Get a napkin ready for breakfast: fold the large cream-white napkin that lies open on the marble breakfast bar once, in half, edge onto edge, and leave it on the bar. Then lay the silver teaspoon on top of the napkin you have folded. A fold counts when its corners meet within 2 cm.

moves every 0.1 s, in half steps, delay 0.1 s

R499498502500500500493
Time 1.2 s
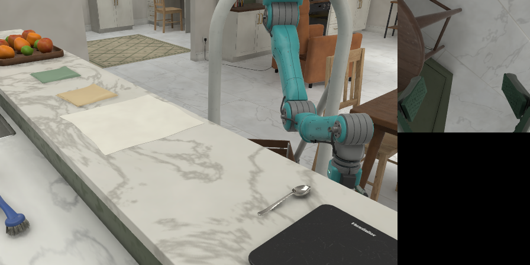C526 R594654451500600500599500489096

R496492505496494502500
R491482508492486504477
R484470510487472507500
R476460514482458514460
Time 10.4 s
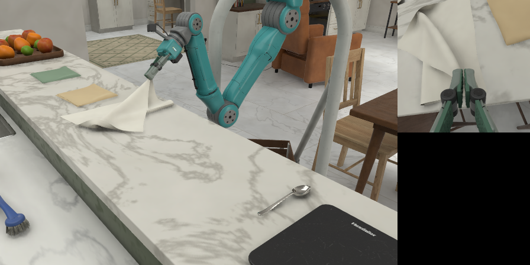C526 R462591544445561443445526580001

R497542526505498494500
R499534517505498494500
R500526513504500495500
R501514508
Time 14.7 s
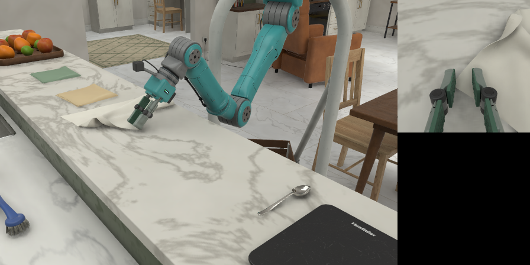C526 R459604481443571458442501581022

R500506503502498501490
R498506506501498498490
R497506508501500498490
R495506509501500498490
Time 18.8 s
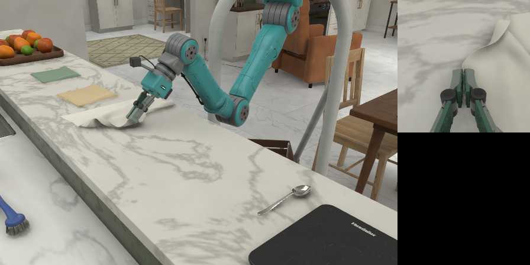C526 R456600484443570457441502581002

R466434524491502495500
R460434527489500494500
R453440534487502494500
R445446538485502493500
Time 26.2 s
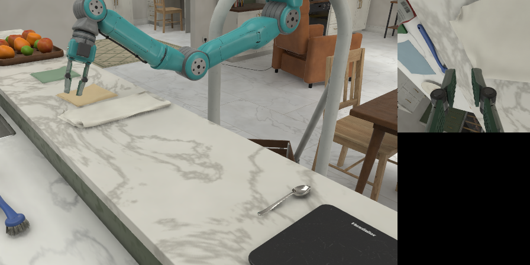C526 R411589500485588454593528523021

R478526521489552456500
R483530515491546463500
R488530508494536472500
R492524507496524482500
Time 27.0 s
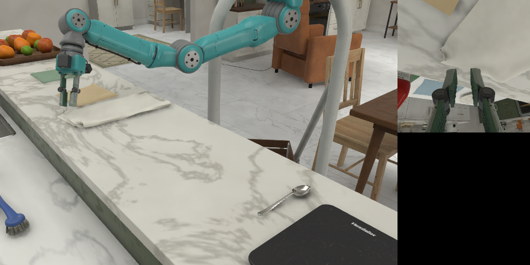C526 R406598503495587451598496482018

hold
hold
R504494501
R508494499
hold
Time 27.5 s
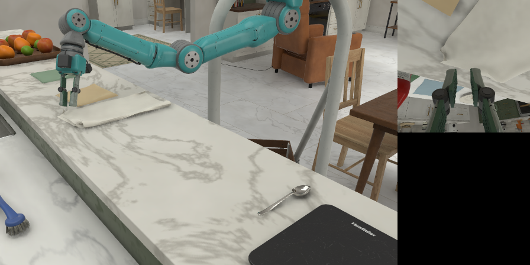C526 R407598503495587451598496483018

hold
R502498501
R502508504
R502518507
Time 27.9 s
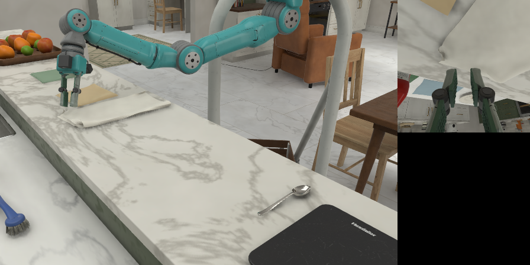C526 R407599503495587451598496483018

R494520508
R487514507
R484506508500500500500
R482502506
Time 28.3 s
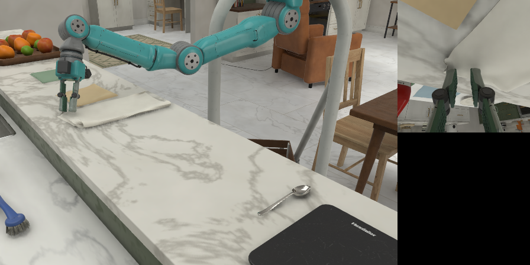C526 R404603504495587451598496483018

R482500506
R484500508
R489504504
R495504503
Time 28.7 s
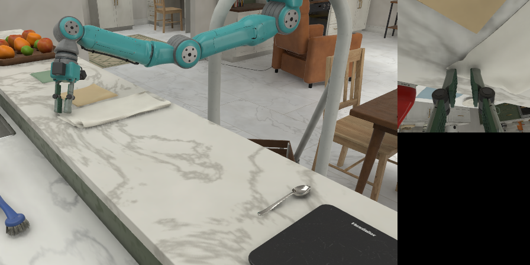C526 R400604505495587451598496483018

R500504503
hold
hold
R504502501500500500491
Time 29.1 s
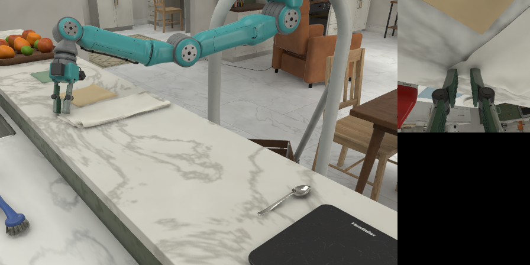C526 R400605505495587451598496483018

R507502501500500500491
R510502500501500498491
R513502500
R513502500500500500491
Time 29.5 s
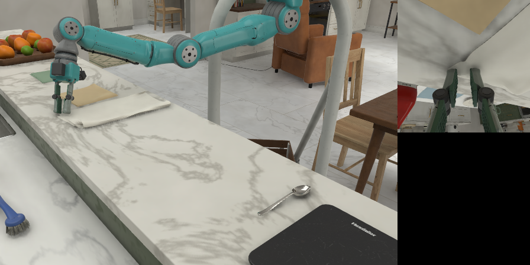C526 R401605505495587452598496483009

hold
hold
hold
hold
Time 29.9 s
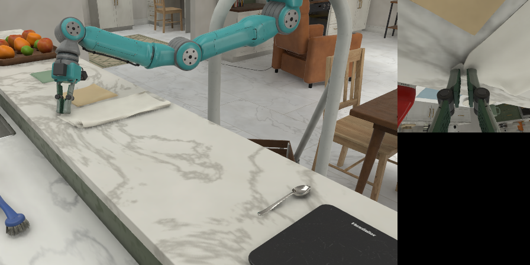C526 R401605505494587452598497482007

R504500501501500498495
hold
hold
R503500502
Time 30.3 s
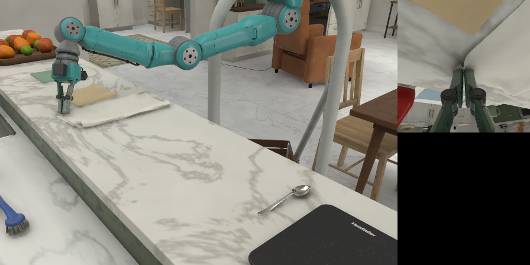C526 R401605505495588452598496483001

hold
R504498501
R507484498499500502500
R509468492499500504500
R511458483501500506500
R515458478502500504500
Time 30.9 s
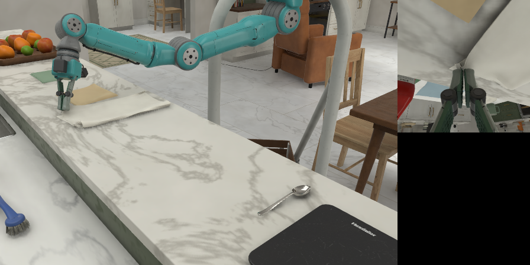C526 R402601503493587452598498482001

R511476476500500503500
R507500478
R502516491
R493522505
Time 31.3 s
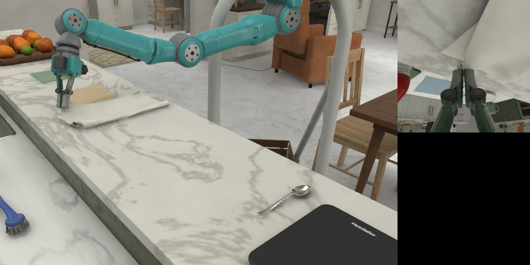C526 R404599498492587452598500483001

R494524511
R498518509
R500508503
hold
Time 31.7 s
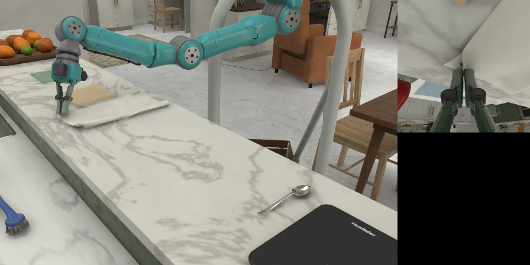C526 R402604499492587452598500483001

R503496502
hold
R503496502500500500514
hold
hold
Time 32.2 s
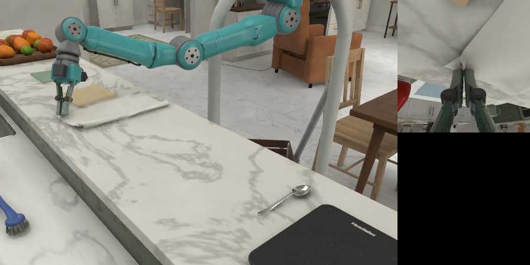C526 R403604499492587452598500482001

hold
hold
hold
R503494502
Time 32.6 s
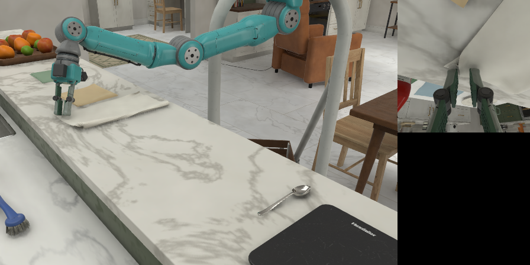C526 R403604499492587452598500482015

R503480502
R505462504
R513446513499504502500
R522438520498508503500
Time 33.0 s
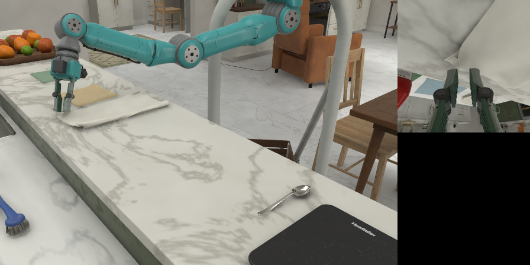C526 R403600499492587452598500482015

R538448530495512503500
R550462540493516502500
R558476546492520504500
R566484555488526506500
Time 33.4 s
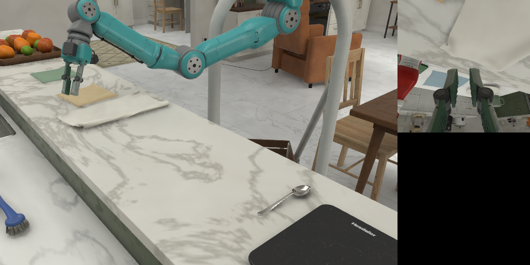C526 R412588507483585450596502471015

R574490561487530507500
R579492568485536509500
R582496570483540509500
R583500573483540509500
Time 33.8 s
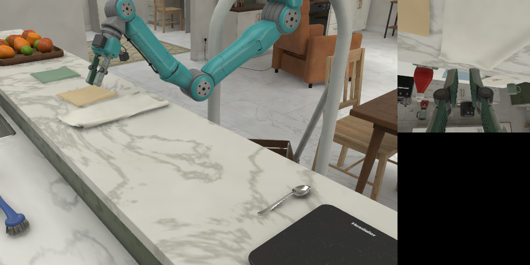C526 R428586520464577447585504448015

R581504572484540508500
R575512567485538506500
R567524561489532504500
R557534550494524501500
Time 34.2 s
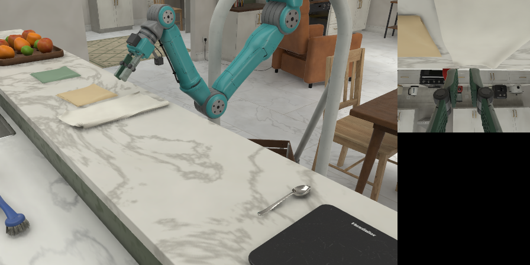C526 R443588534446568451568501427015

R545542540500516497500
R530540529501510496500
R519532518502504494500
R509518507
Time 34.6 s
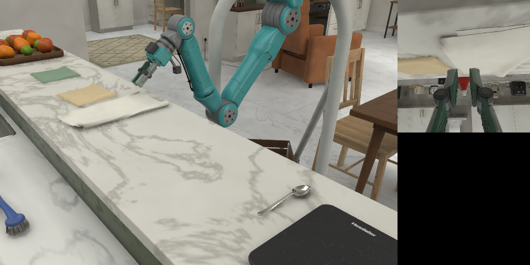C526 R453596543440567457558499418016

hold
hold
hold
hold
R502498504
